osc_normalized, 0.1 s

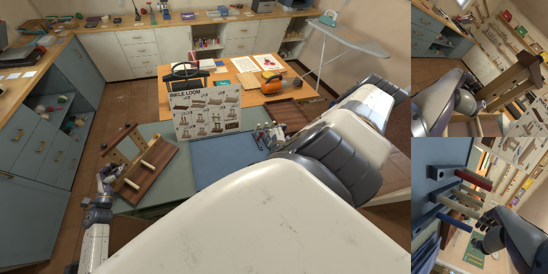R 195 -655 993, -17 -94 -29, 98 -18 0, 25, tips 15 27 124, 21 67 125, 4 67 126, -13 68 122, -27 69 109. L 559 115 1000, 40 -91 -9, -92 -40 -1, 16, tips 16 -31 124, 20 -61 126, 4 -62 125, -13 -62 121, -27 -59 108. Base. Camera 104 -44 1610, 45 -34 -82, -61 -79 0

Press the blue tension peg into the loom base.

[0.000, 0.000, 0.000, 0.000, 0.000, 0.000, 0.49, 0.000, 0.000, 0.000, 0.000, 0.000, 0.000, 0.000, 0.000, 0.000, 0.000, 0.000, 0.000, 0.000, 0.000, 0.000, 0.000, 0.000, 0.000, 0.000, 0.000, 0.000, 0.97, 0.000, 0.000, 0.000, 0.000, 0.000, 0.000, 0.000, 0.000, 0.000, 0.000, 0.000, 0.000, 0.000, 0.000, 0.000, 0.000, 0.000, 0.000]
